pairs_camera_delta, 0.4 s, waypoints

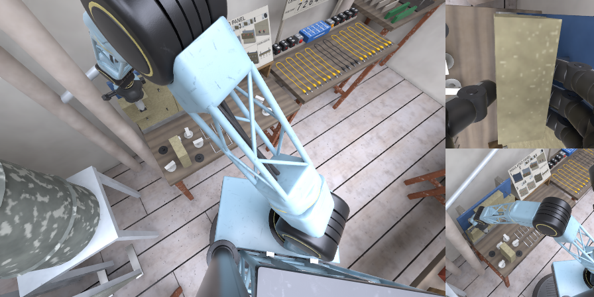R -389 -226 844, -21 9 97, -50 -87 -3, 45, tips 0 -36 175, 30 33 178, 0 33 178, -30 33 178. Base. Camera 1015, 0 -42 -91

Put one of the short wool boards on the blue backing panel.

position x=-2 y=-3 z=+2 rotation rx=-3.3 ry=+1.9 rz=-0.9 grip=-15 thumb thumb_x=+0 thumb_y=+18 thumb_z=-5 index index_x=+0 index_y=-9 index_z=-2 middle middle_x=+0 middle_y=-10 middle_z=-2 ring ring_x=+0 ring_y=-9 ring_z=-2 | base forward=+0 left=+0 turn_left=+0.0
